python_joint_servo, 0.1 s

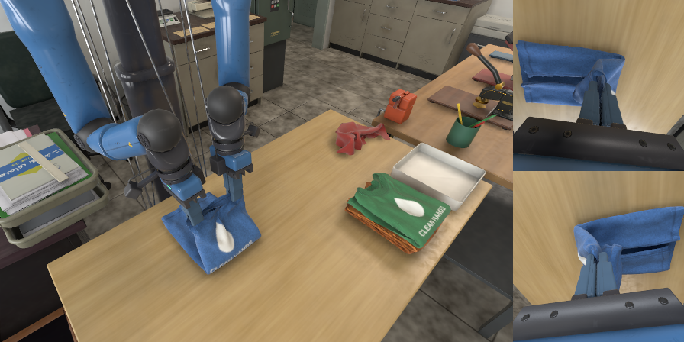R joints -20 0 121 3 -112 -78, 421 -83 137, 13 10 -99, -98 -15 -15, 5. L joints -32 2 119 -3 -112 -50, 403 27 136, 16 -4 -99, 97 17 15, 7. Torso joints 724. Base. Camera 851 -196 650, -63 40 -66, 54 84 0
right.servo_j([-0.342, 0.004, 2.106, 0.050, -1.951, -1.363])
right.gripper.move(0.005)
left.servo_j([-0.555, 0.027, 2.076, -0.047, -1.947, -0.868])
left.gripper.move(0.007)
torso.move(0.724)
base.move(0.000, 0.000, 0.000)

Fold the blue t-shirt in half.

right.servo_j([-0.360, -0.084, 2.161, 0.051, -1.942, -1.345])
right.gripper.move(0.003)
left.servo_j([-0.612, -0.033, 2.105, -0.035, -1.944, -0.813])
left.gripper.move(0.006)
